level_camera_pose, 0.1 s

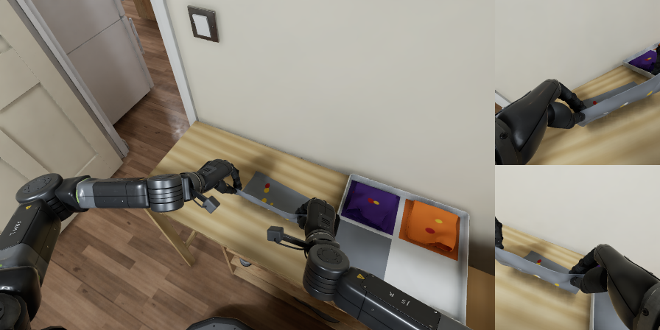R 104 633 294, -21 89 40, 47 -27 84, 0, tips 14 39 125, 25 50 126, 5 49 127, -10 43 56, -22 42 51. L -66 635 384, 35 93 10, -47 26 -84, 0, tips 15 -38 125, 25 -49 125, 8 -53 127, -10 -43 56, -22 -42 51. Base. Camera 1613, -4 81 58, 100 5 0
R526658324479589540547473584000t500500500i500500500m500500500r500500500l500500500 L483659346535593510453526416000t500500500i500500500m500500500r500500500l500500500 B500500500

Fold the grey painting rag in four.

R524661319479590538547475585000t503518494i497492497m500491495l501499500 L481662342534594508453525415000t502480493i497508497m498510495l501500500
